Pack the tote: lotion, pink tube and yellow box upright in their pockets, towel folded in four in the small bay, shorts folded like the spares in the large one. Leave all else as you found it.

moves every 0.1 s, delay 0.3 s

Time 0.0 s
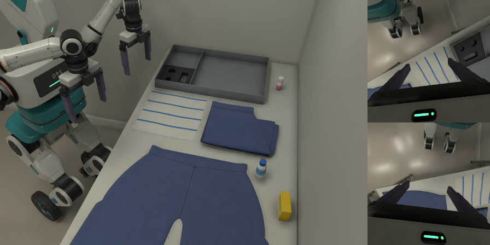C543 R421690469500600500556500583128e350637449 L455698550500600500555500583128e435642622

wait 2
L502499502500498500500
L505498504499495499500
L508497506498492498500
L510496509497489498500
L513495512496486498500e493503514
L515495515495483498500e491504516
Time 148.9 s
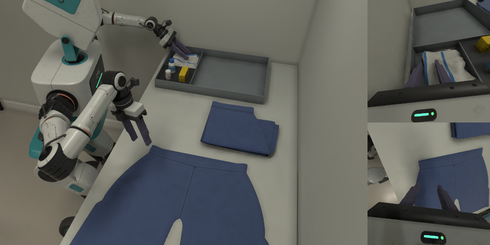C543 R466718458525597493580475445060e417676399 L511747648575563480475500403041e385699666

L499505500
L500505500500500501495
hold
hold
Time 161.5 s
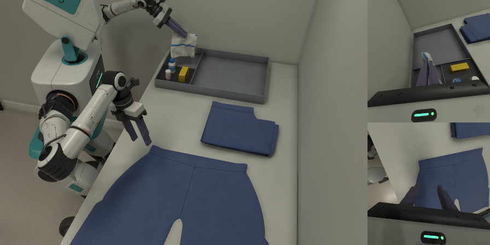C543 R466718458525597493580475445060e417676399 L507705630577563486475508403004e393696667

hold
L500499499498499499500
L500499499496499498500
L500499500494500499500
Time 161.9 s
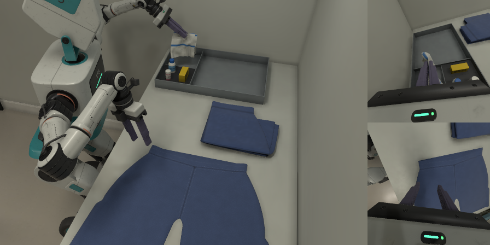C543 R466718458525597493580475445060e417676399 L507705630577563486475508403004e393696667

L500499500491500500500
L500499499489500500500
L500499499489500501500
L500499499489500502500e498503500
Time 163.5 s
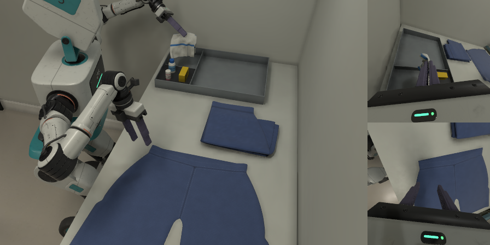C543 R466718458525597493580475445060e417676399 L506703628571553453478453414004e390697667

hold
hold
hold
hold
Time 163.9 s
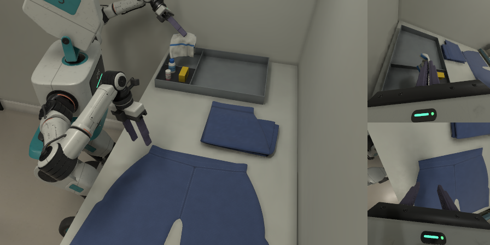C543 R466718458525597493580475445060e417676399 L506703628569552450480447417004e390697667

hold
hold
hold
hold
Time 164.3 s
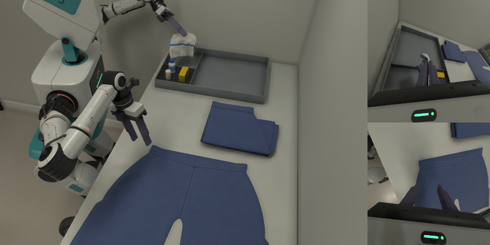C543 R466718458525597493580475445060e417676399 L506703628569552450480448417004e390697667

hold
L503500500500498499500
L506500500502496499500
L510500500504492498500
L513499500506489497500
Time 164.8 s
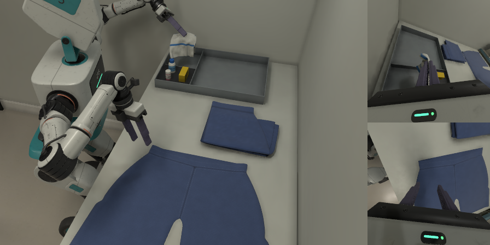C543 R466718458525597493580475445060e417676399 L506703628569552450480448417004e390697667

L515498500507488497500
L516498501507487498500
L516498501507487498500
L516498501508487498500
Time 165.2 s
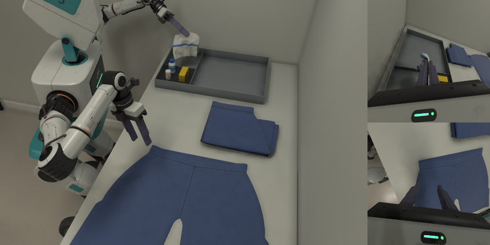C543 R466718458525597493580475445060e417676399 L510703628575553461488453413004e391696667

L515498502508487499500
L515498502508486500500
L515498501508486500500e529492496
L515498501508487501500e530489494
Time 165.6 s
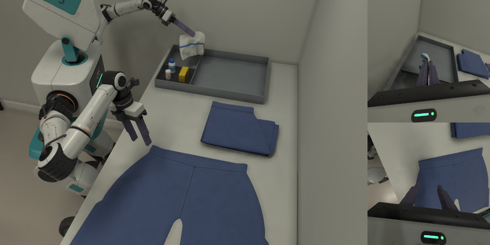C543 R466718458525597493580475445060e417676399 L517702628582554482503464407004e397695667

L514498502508487501500
L514499502508486502500
L514499501508486503500
L513499501507487503500
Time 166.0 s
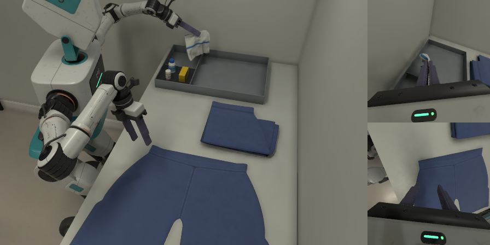C543 R466718458525597493580475445060e417676399 L524702629583555505522475406004e410692665

L512499501505486503500
L512501502504485503500
L511502502502485501500
L509503502499485500500
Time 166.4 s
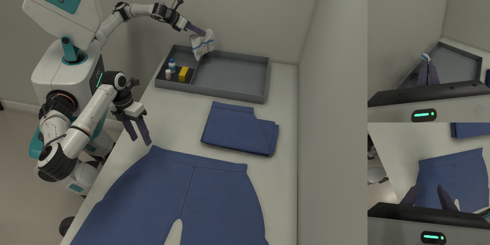C543 R466718458525597493580475445060e417676399 L530701629578556528541487410004e425688660

L508504503497485499500e520494485
L508504503497485498500e518493485
L507504503497485498500e519497484
L507504503497485498500e519498483
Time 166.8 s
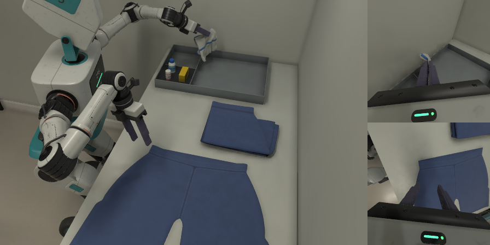C543 R466718458525597493580475445060e417676399 L534702630568557546561490421004e439685651

L508505503497486498500
L508504502497486497500
L507504502497485497500
L507504502497485497500e516495480
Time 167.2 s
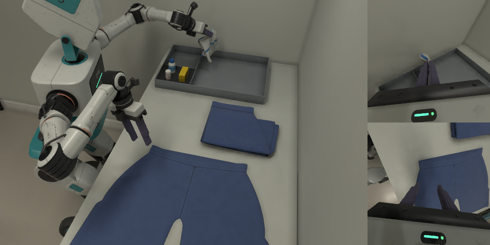C543 R466718458525597493580475445060e417676399 L538703632558558557577485438004e447683644

L507506502497486497500e514491480
L506507502497486497500e511490481
L503513502497488496500e509496486
L501519502498490496500e505503493
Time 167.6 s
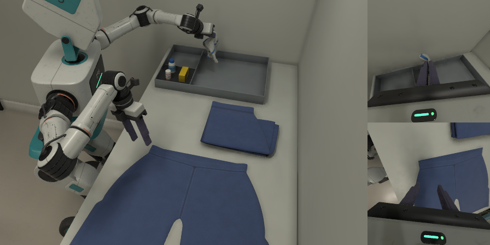C543 R466718458525597493580475445060e417676399 L541705633546559566588479457004e454682636

L498522502499495496500
L496521501499498497500
L497515501499500498500
L498509500499500499500
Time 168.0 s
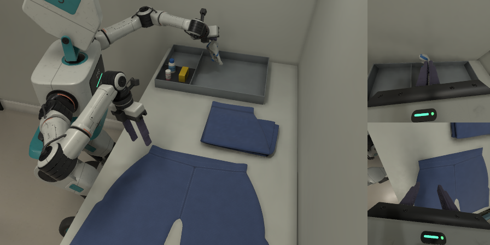C543 R466718458525597493580475445060e417676399 L543711634537559572593472475004e458680630

L499505500
hold
hold
hold
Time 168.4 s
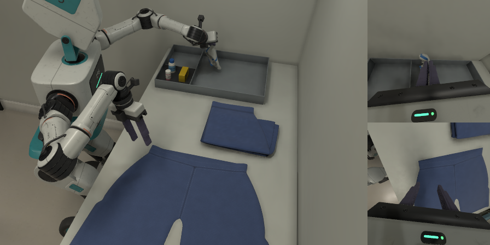C543 R466718458525597493580475445060e417676399 L542718634538559572592469477004e457683632

hold
hold
L497500501
L494500501
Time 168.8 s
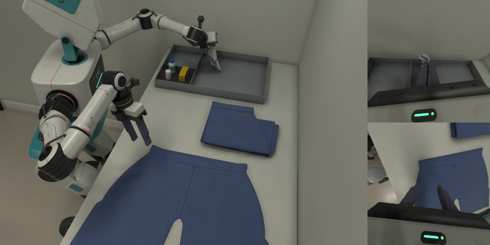C543 R466718458525597493580475445060e417676399 L542718634538559572592469477004e457683632

L491501502500500499500
L489502503
L487503504
L486502504500499499500
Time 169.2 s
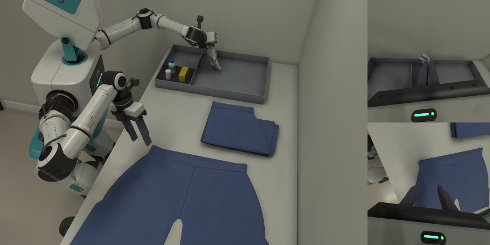C543 R466718458525597493580475445060e417676399 L540718634538559571592469477004e456684633

L486502504
L486502504e490496510
L486503503499500500500e490493509
L486503503e490495509
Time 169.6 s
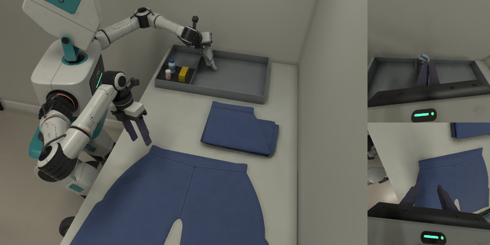C543 R466718458525597493580475445060e417676399 L535719636539558572592467477004e453684638

L486504504
L486504504499499500500
L487504503
L487504503499500500500
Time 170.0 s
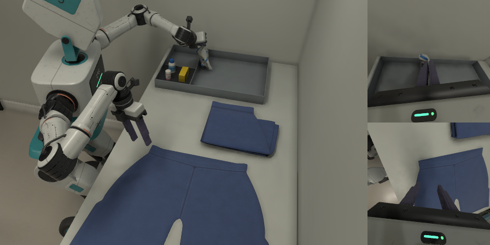C543 R466718458525597493580475445060e417676399 L529720637540558571591466477004e449683642

L487505503498501500500
L487505503
L487506504498500501500
L487506504
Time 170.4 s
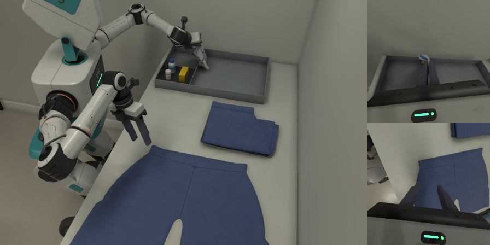C543 R466718458525597493580475445060e417676399 L523722639540559570591466477004e445684646

L487506503498500501500
L487506503498501501500
L487507503497501501500
L487508503497501501500
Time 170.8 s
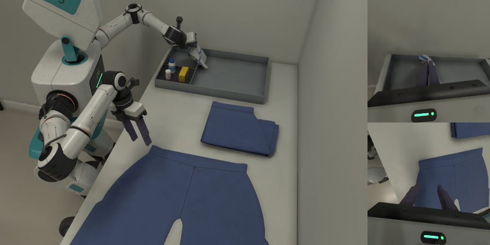C543 R466718458525597493580475445060e417676399 L517725640540561568591466477004e440685650

L488508503496501501500
L488508503496501502500
L488508504496501502500
L488509503496501502500
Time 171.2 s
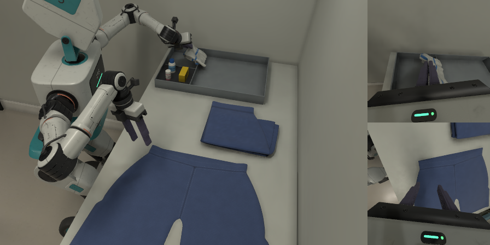C543 R466718458525597493580475445060e417676399 L511728642540564565591466477004e435687654

L488509503497501501500
L489509503497501501500
L489510503497501502500
L489510503497500502500
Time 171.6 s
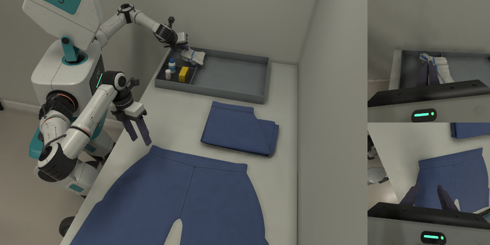C543 R466718458525597493580475445060e417676399 L506731643540569560592467477004e429689658

L490511503497500501500
L490511502498501501500
L491510502498501501500
L492508502
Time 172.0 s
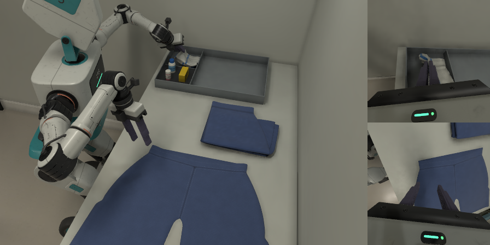C543 R466718458525597493580475445060e417676399 L501736645539572557592468477004e423691661

L494506502499500501500
L496504501
L498502500
L499501500
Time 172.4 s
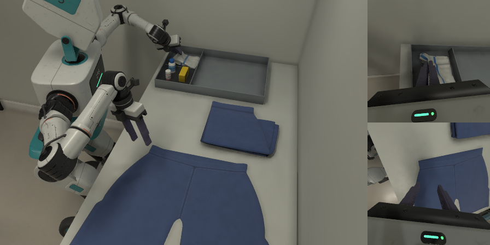C543 R466718458525597493580475445060e417676399 L497740645539574554592468477004e419693663

hold
hold
hold
L501500500500500501509
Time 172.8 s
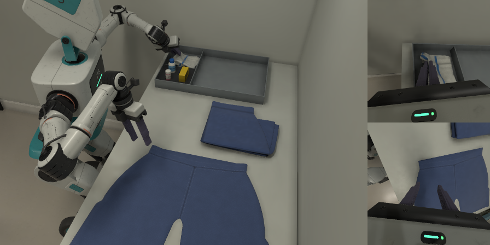C543 R466718458525597493580475445060e417676399 L496741646539575554592469477004e418693663

L501500500500500501510
L501501500500500501507
L501501500500500502507
hold
L501500500501500501506
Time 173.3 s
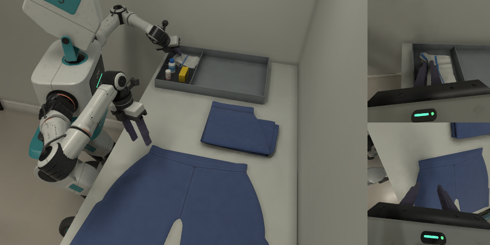C543 R466718458525597493580475445060e417676399 L497741646538575554592470477014e418693663

L500501500501500501500
L500501500500500501500
hold
hold
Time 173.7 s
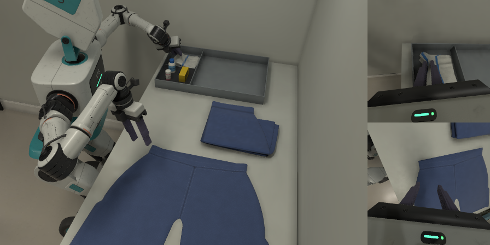C543 R466718458525597493580475445060e417676399 L497741646537575554593472476020e419693662

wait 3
L500497499500500501500
L500493497
L500488495501500502500e507492497
L500484494501500503504
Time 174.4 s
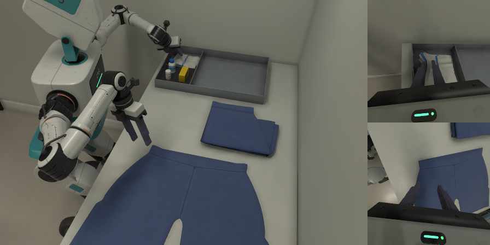C543 R466718458525597493580475445060e417676399 L497741646536576554593473477020e420693662

L501482493501500503500
L501482492502500503510
L502483490503499502500
L503484488504499502512
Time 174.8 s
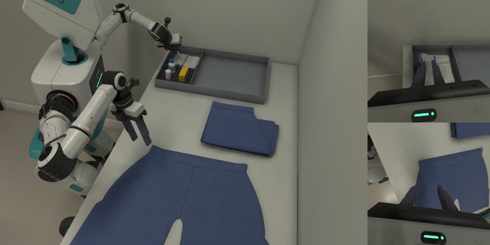C543 R466718458525597493580475445060e417676399 L497736643533577555594476476020e422690661

L504485487506499501500
L504487485507500501507e522489486
L504488484507500501500e520480484
L505488484507499501508e518472482
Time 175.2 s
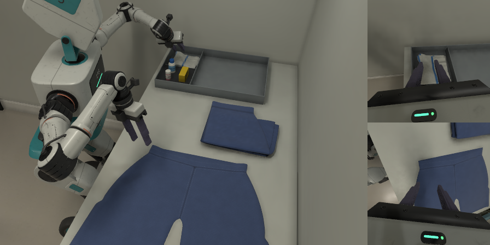C543 R466718458525597493580475445060e417676399 L498728639530575559595480476038e429686657

L505488485507499501500e517470479
L504488485507499501508e516472477
L504488485507499501500e515474476
L504488485507499502507e514475475
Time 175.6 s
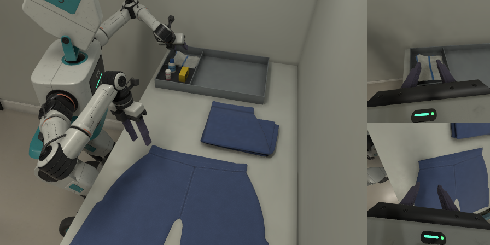C543 R466718458525597493580475445060e417676399 L500723632529568567595484475053e438678650

L503488486506498502500e512477475
L503490487505499501500e510482477
L503493490504499501500e506487484
L502495494e504492489
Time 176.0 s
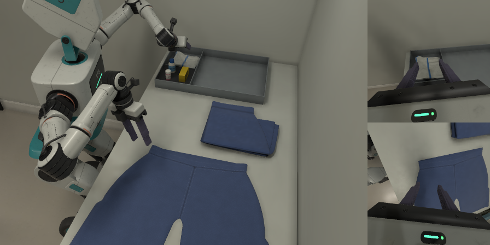C543 R466718458525597493580475445060e417676399 L501717625526561575596489475068e445666640

L500498497501500501500
L500500500500500500503
hold
L500500500
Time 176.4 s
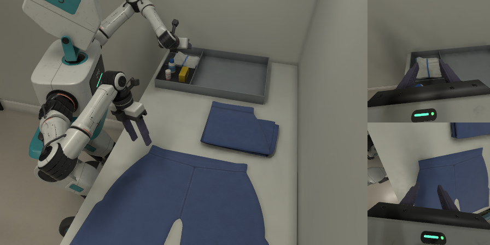C543 R466718458525597493580475445060e417676399 L502714622524557578597491476068e448660632

hold
L500500500500500500503
hold
hold
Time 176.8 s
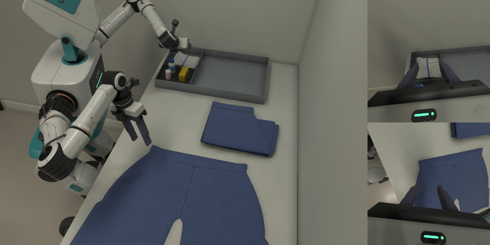C543 R466718458525597493580475445060e417676399 L502714622524557578597491476070e448660632

R502500500501502499500 L502500497500504500500
R505500501501505498500 L505499492500507501496e497492497
R509499502502507496500 L508498488500511501500e494486495
R511499502502509494497 L510499484500514501500e493486496
R512499502502511494500 L510499482499516501500e493491500
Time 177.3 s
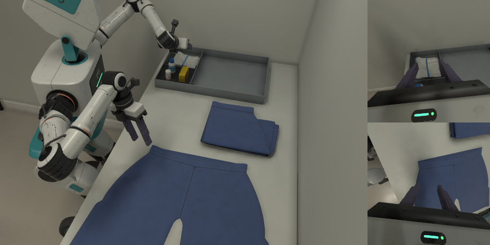C543 R467718458526596494578475443060e417676399 L503714621527557577596492473067e448660632

R513498503503511493500 L511499481499517501496e494495503
R514498503503511493500 L511499481499517502500
R513499502503511493500 L511499480499517502500
R514499503504511493500 L512498480499517501500
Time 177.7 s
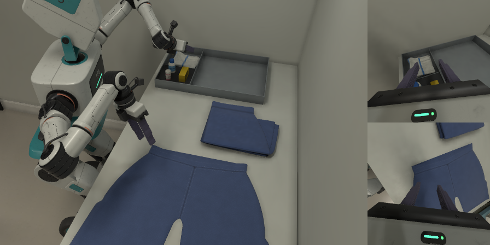C543 R472717459533594492567471431057e418675399 L507714614542558570588493453063e445655630

R513498503505511492497 L511499480499517501496
R513498503505511492500 L510498480500517502500
R513498502504511493500 L510498480500518502500
R514498502504510493500 L511499479500518501500
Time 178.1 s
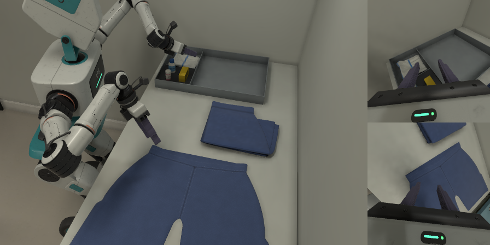C543 R478717460541591491551469420054e420675400 L512713605557560556573494432059e443655633

R514498503505510492497 L510500480500517502495
R513499503506510492500 L510499479500517502500e494502507
R513499503506510493500 L509498479499517501500e493503508
R513498503506510493500 L509499479500517501500e494504508
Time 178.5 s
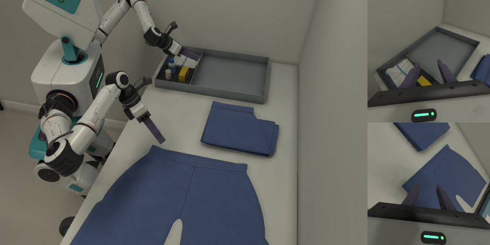C543 R484716461550586489534470411051e421674401 L516713596568561540553496415054e441656636

R513498503506509492500 L509499479500517502496
R513498502506509492500 L509498480500517502500
R513498503507509493496e502497502 L509498480500517501500
R513498503507509493500e502498501 L508499479500518501500
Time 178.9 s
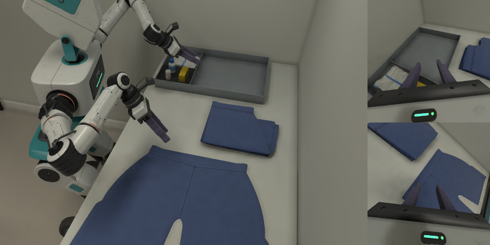C543 R490715463557581489516475404051e423675402 L520712587574563521529498404050e439657639

R513498502507509492495 L508499479501518501496
R512498503507509492500 L508499479501517501500
R512498503507508493500 L507499480501517501500
R512498503507507493500 L507499481500516501500
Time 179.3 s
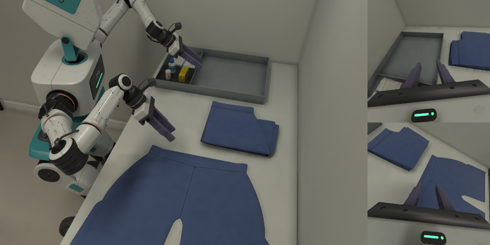C543 R495714464565575488500484401046e424674402 L524712577576565502503499400046e438660642

R510499502507506494500 L506499483500514501500
R507499502505505496500 L504499488500510501500
R505499501503503497500 L502500492500506500497
L501500496500503500500
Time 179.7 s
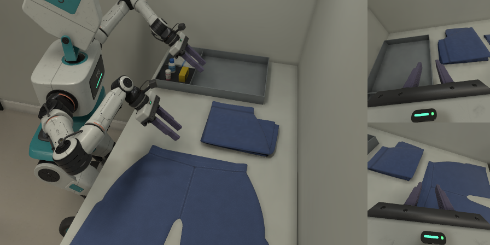C543 R501714465571569487487496401046e426676403 L527711569573567484479500402046e438662643

hold
R500500500500500500500 L500499500
R500500500
hold
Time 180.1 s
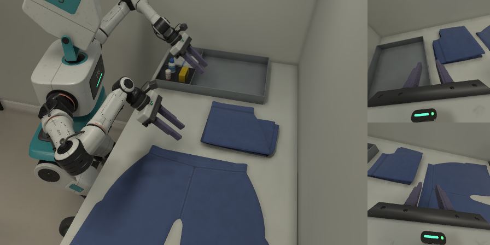C543 R503713465573567488483500401046e427676403 L528711566571567478471500404046e439663643

hold
B500500502
B499500509
B497500518
B494500527
L499500501 B493500536
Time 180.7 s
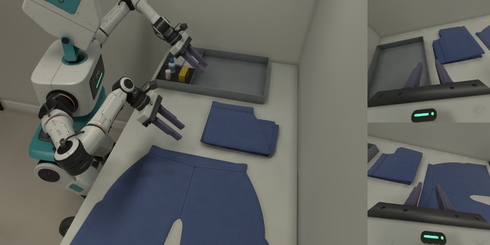C543 R503713465573567488483500401046e427676404 L528711566571567479471500404043e439663643

R500500501 B492500545
L500500501 B490499553
R500500501 L500500501 B489499559
B488499565
